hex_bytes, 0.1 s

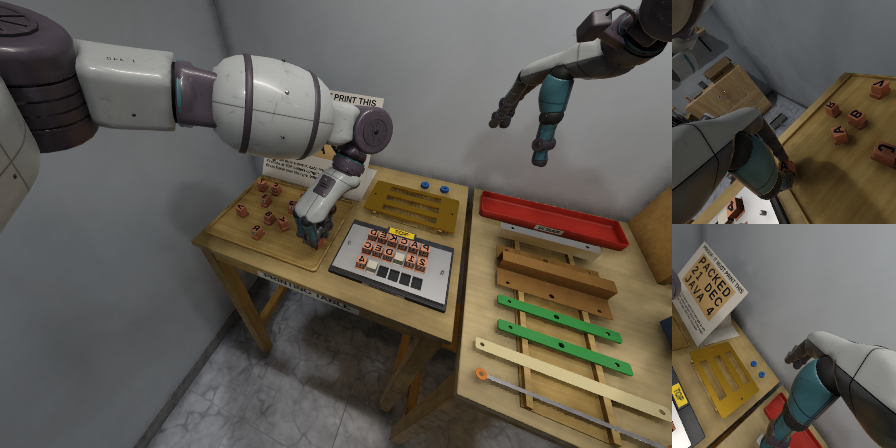R 343 235 459, 0 100 0, -5 0 100, 119, tips 21 -14 152, 30 130 154, 6 130 154. L -41 446 391, -1 100 0, 65 0 76, 4, tips 21 -40 152, 24 -75 154, 9 -54 79. Base. Head -3 46. Camera 489, 0 72 70, 100 0 0

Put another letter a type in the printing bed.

8008008008008008000008008008008008008008008008008027FB7A4800800800FFF800800800800800800800800800800800800800800
